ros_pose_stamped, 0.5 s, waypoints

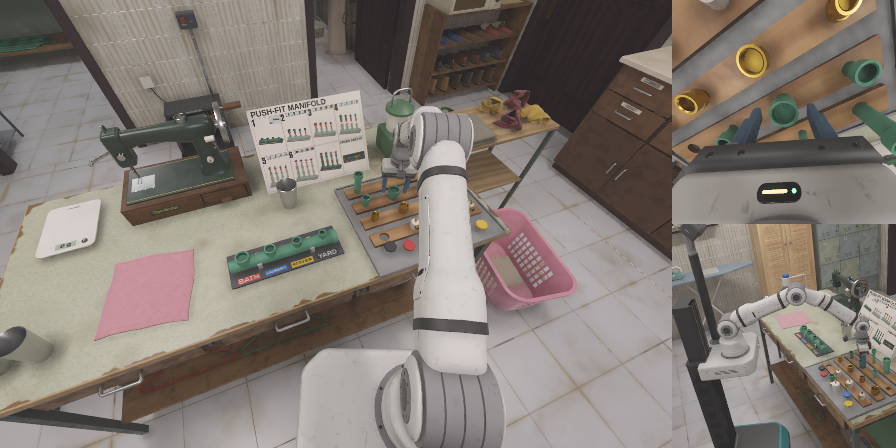R 748 -49 64, 0 0 -100, 4 100 0, 65. Camera -1 151 805, 62 1 -78, 1 -100 0
pose: {position: {x: 0.7480, y: -0.0489, z: 0.0638}, orientation: {x: -0.021, y: -1.000, z: -0.001, w: 0.001}}
gripper: {position: 0.0646}

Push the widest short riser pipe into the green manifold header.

pose: {position: {x: 0.7486, y: -0.0490, z: 0.0537}, orientation: {x: -0.021, y: -1.000, z: -0.001, w: 0.001}}
gripper: {position: 0.0296}
